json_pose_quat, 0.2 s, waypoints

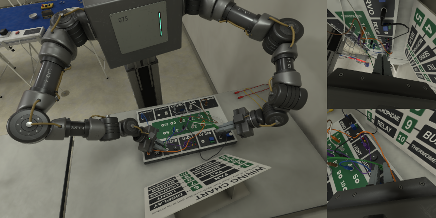R 475 -66 79, 37 58 -73, 84 -54 0, 11. L 525 185 167, -34 -69 -64, 90 -44 0, 2. Base. Camera 774 -129 831, -55 15 -82, 36 93 -6
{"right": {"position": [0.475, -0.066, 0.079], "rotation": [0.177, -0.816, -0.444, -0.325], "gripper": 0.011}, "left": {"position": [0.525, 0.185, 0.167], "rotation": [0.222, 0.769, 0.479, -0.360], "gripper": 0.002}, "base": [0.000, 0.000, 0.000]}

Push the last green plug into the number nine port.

{"right": {"position": [0.475, -0.064, 0.081], "rotation": [0.176, -0.816, -0.445, -0.325], "gripper": 0.000}, "left": {"position": [0.525, 0.186, 0.167], "gripper": 0.000}}
